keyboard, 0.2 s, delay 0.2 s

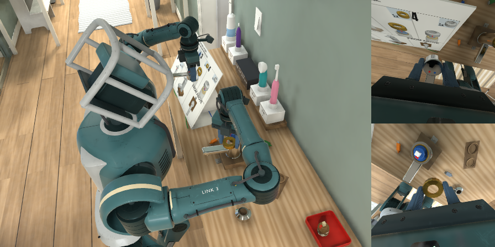R 78 873 751, 0 100 0, 89 0 -46, 48. L -44 798 1052, -1 100 0, 22 0 -98, 44. Base. Camera 1062, -6 71 70, 100 9 0

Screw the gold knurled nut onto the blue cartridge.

R> d7 r8 w24 x10 L> x10
